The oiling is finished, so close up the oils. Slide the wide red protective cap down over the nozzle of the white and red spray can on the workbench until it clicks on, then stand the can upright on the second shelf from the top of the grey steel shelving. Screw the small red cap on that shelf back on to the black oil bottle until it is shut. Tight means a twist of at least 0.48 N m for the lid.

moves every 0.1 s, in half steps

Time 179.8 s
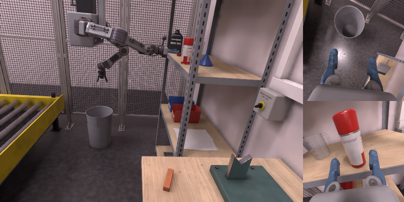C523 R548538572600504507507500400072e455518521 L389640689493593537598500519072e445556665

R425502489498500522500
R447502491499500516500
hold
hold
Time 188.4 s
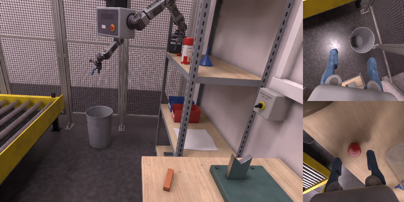C523 R566547660500600500596500472061e527456626 L368626702468593519551500586072e423541728

hold
hold
hold
R500506500500500500493
R502512502
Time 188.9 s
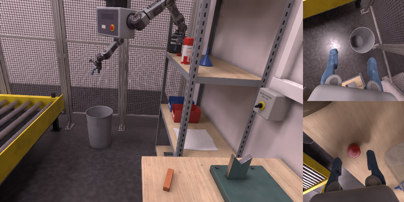C523 R566548660500600500596500472061e527456626 L368626702467593519551500586072e423541728

R502524502
R504530504500500500504
R502534504
R502530504
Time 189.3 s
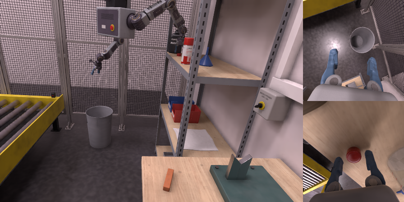C523 R566553661500600500596500472054e529459628 L368626702467593519551500586072e423541728

R502524502
R502518502
hold
hold
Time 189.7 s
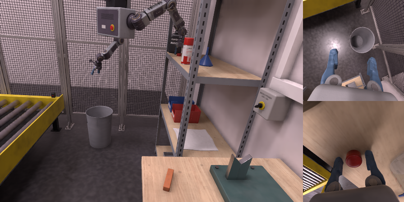C523 R567556661500600500596500472054e530461629 L368626702467593519551500586072e423541728

R500502500
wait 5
R500500498
hold
hold
hold
R500502498500500500495
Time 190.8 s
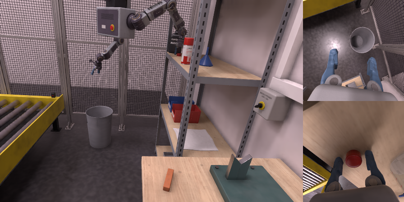C523 R567556661500600500596500472054e530461629 L368626702467593519551500586072e423541728

R500506496500500500491
R501508494
R498508496
hold
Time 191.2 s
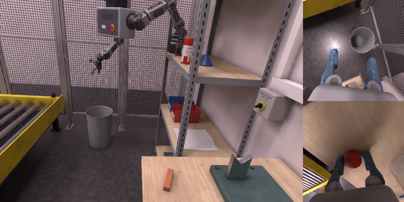C523 R566557660500600500596500472045e531462628 L368626702467593519551500586072e423541728

hold
hold
R500500498500500500490
hold
hold
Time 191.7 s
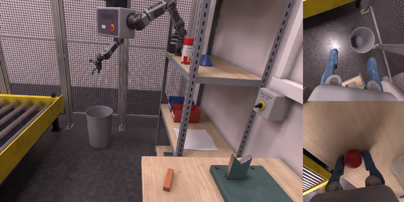C523 R566557660500600500596500472040e531462628 L368626702467593519551500586072e423541728

hold
hold
hold
R500500502500500500496
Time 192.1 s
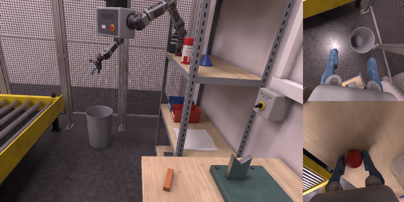C523 R566557660500600500596500472038e531462628 L368626702467593519551500586072e423541728

hold
hold
hold
R500484498500498500500
R502464498500496500500
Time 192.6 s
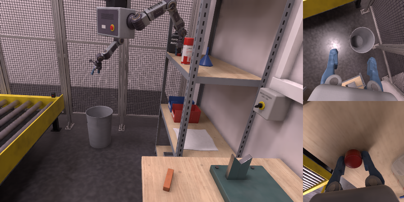C523 R566557660500600500596500473038e530462628 L368626702467593519551500586072e423541728

R500436500500490500500
R496414504500482500500
R487400509500472500500
R481394512500466502500
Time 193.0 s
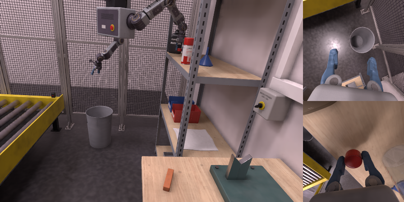C523 R566544660501600500598499481038e525454626 L368626702468593519551500586072e423541728

R481398516500464502500
R482404517498462502500
R486418517498462502500
R488430517500462500500
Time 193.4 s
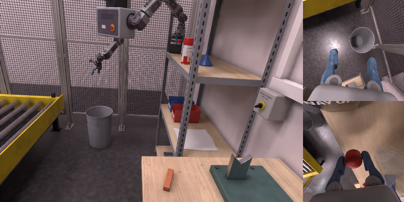C523 R563528663500600500600500503038e517447626 L368626702467593519551500586072e423541728

R490438517500462500500
R493444515500462500500
R495444516500462500500
R495448514500462502500
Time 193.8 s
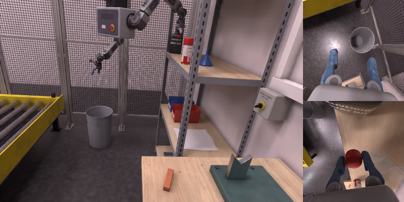C523 R561518666501600500597499524038e512443628 L368626702467593519551500586072e423541728

R497450514500460502500
R497452514500462500500
R497456514500462500500
R497462512500462500500
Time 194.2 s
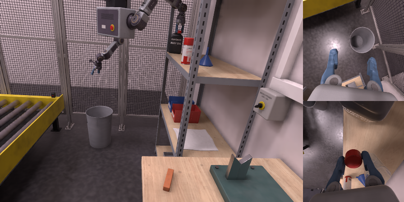C523 R561509668500600500589500545038e509441629 L368626702467593519551500586072e423541728

R497464514500462500500
R497466514500462500500
R499468516500462500500
R498472518500462500500
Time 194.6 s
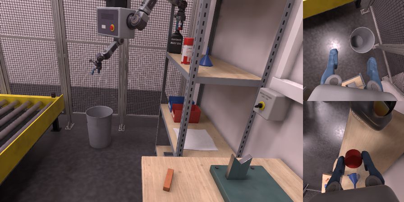C523 R560504670500600500577500564038e506441631 L368626702467593519551500586072e423541728

R498478520500462500500
R498482520500462500500
R498484522500462500500
R498486524500462500500
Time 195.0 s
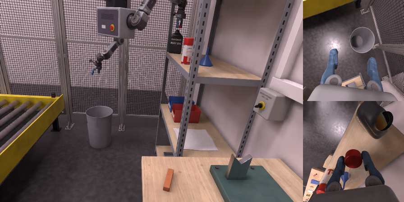C523 R560500674500600500561500580038e506441633 L368626702467593519551500586072e423541728

R498486528500462500500
R499486530500462500500
R499488534500462500500
R501490536500462500500
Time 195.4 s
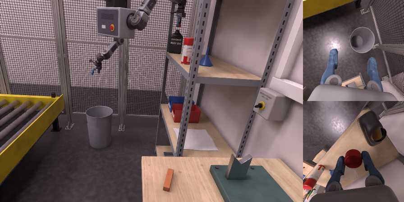C523 R560498678500600499542500591038e506443636 L368626702468593519551500586072e423541728

R499494534502464500500
R499496530502468500500
R498498524502476500500
R500498520500482500500
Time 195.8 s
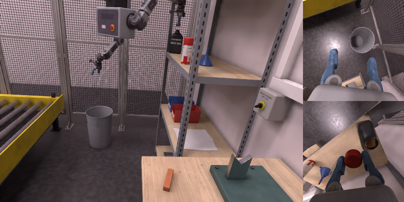C523 R560497684500600500524500597038e507445639 L368626702468593519551500586072e423541728

hold
hold
R500502502
hold
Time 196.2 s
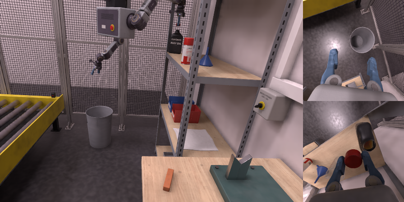C523 R560497685500600500519500598038e508445640 L368626702467593519551500586072e423541728

hold
R500500500
R500500502500496500500
R502500504500490500500
R501500510500480500500
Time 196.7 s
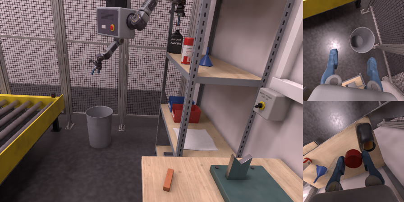C523 R560497686500600500517500599038e508446640 L368626702467593519551500586072e423541728

R503500514500472500500
R502500518500466500500
R502502520500462500500
R502502522500462500500
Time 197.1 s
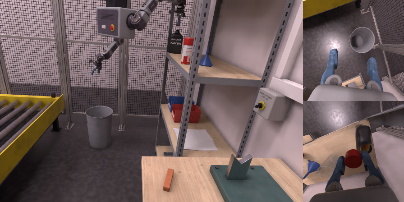C523 R560497688500600499499501600038e509448642 L368626702468593519551500586072e423541728

R502502522502460500500
R502504522502460500500
R502504520502460500500
R502504520500462500500
